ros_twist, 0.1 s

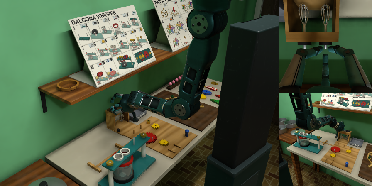R 590 35 942, 90 18 -41, 3 89 45, 18, tips 0 -17 152, 15 9 152, -15 9 152. Base. Camera -525 797 1698, 68 -57 -45, -64 -77 0

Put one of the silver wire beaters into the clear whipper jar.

twist: {linear: {x: 0.000, y: 0.000, z: 0.000}, angular: {x: 0.00, y: 0.00, z: 0.00}}
gripper: {position: 0.011}
thumb: {thumb_x: 0.000, thumb_y: -0.010, thumb_z: 0.009}
index: {index_x: 0.011, index_y: 0.006, index_z: 0.006}
middle: {middle_x: 0.000, middle_y: 0.000, middle_z: 0.000}
cmd_vel: {linear: {x: 0.000, y: 0.000}, angular: {z: 0.00}}
